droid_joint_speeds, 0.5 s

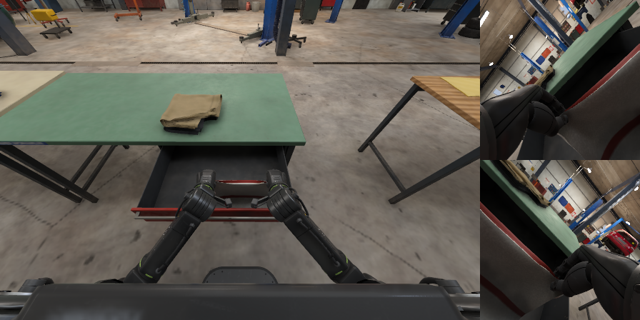R joints 0 21 -35 127 -21 -74 42, 446 -115 840, 32 -7 -95, 95 0 32, 3, tips 11 29 105, 17 44 106, 2 44 108, -10 39 102, -23 40 92. L joints -2 17 -34 127 -24 -73 38, 446 108 841, 32 7 -95, -95 0 -32, 1, tips 15 -38 101, 18 -52 107, 3 -50 107, -11 -42 103, -23 -42 92. Torso joints 720. Base. Head 0 52. Camera 127 0 1384, 62 0 -78, 0 -100 0

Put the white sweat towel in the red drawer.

[0.31, -0.13, 0.08, -0.42, 0.27, 0.00, -0.15, 1.00, 0.000, 0.000, 0.000, 0.000, 0.000, 0.000, 0.000, 0.000, 0.000, 0.000, 0.000, 0.000, 0.000, 0.000, 0.000, 0.30, -0.14, 0.11, -0.41, 0.25, 0.00, -0.16, 1.00, 0.000, 0.000, 0.000, 0.000, 0.000, 0.000, 0.000, 0.000, 0.000, 0.000, 0.000, 0.000, 0.000, 0.000, 0.000, 0.000, 0.000, 0.000, 0.000, 0.00, 0.00]
